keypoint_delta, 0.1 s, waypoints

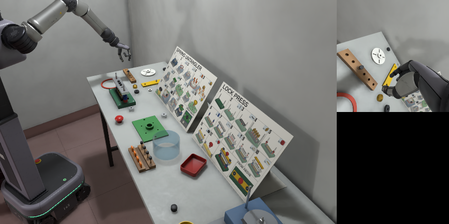R -273 746 1659, 8 98 -19, 93 0 35, 15, tips 13 20 104, 13 59 106, 5 36 62, -8 34 55. Base. Camera 887, -1 57 82, 100 2 0

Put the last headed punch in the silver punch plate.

R501536550504500504496500500t500499500i500501500m500500500r500500499 B500500500
